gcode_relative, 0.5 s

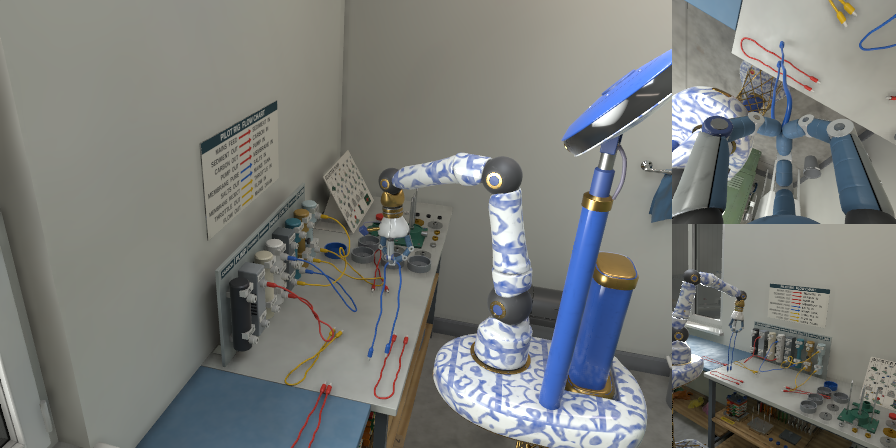R 387 -139 343, -12 7 -99, -5 -100 -6, 1, tips 0 -12 132, 5 4 133, -6 4 132. Base. Camera 175 1328 1158, 24 -87 -43, -96 -27 2

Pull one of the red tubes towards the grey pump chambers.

G91 G1 X-12.8 Y-30.5 Z-6.1 A-1.5 B1.2 C-14.8 S0.0
